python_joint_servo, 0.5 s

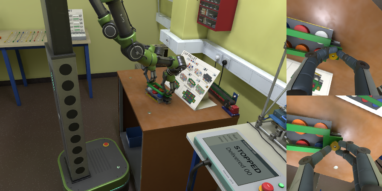R joints 0 14 60 36 -90 65, 510 -157 89, 1 -2 -100, 34 -94 2, 12, tips 0 -15 144, 12 18 146, -12 10 145. L joints -30 21 50 -26 -100 -42, 483 45 88, 0 -2 -100, -27 96 -2, 7, tips 0 14 144, 12 -1 141, -12 -19 146. Torso joints 793. Base. Camera -277 -1238 826, 42 76 -50, 88 -47 4
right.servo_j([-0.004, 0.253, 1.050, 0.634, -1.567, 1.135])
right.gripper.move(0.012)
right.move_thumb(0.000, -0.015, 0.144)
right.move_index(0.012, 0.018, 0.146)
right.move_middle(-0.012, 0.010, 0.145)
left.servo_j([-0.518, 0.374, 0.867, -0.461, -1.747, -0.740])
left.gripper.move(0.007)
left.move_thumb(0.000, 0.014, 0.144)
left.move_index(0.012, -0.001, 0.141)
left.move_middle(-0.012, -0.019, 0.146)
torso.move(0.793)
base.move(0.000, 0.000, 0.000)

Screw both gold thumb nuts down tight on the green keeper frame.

right.servo_j([-0.005, 0.252, 1.054, 0.636, -1.568, 1.141])
right.gripper.move(0.000)
right.move_thumb(0.000, -0.016, 0.144)
right.move_index(0.012, 0.019, 0.146)
right.move_middle(-0.012, 0.011, 0.145)
left.servo_j([-0.527, 0.359, 0.894, -0.498, -1.726, -0.795])
left.gripper.move(0.004)
left.move_thumb(0.000, 0.015, 0.144)
left.move_index(0.012, 0.001, 0.140)
left.move_middle(-0.012, -0.020, 0.146)
